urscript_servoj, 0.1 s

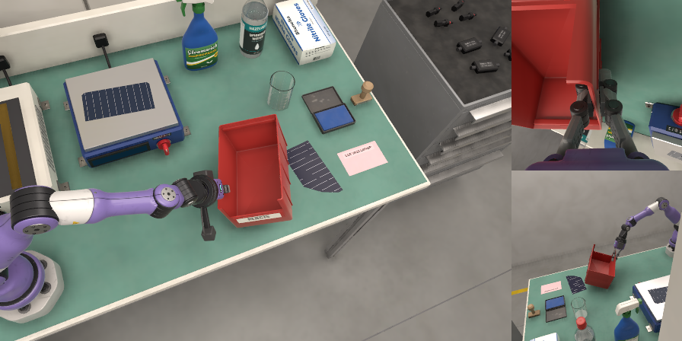R joints 50 35 86 -20 29 -66, 361 -313 102, 52 -16 -84, -39 83 -40, 3. Camera -4 -462 988, 45 10 -89, 38 -92 9
servoj([0.8796, 0.6104, 1.5025, -0.3433, 0.5041, -1.1567])
rq_move(246)

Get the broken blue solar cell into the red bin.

servoj([0.8571, 0.5446, 1.6091, -0.2399, 0.3769, -1.2527])
rq_move(255)
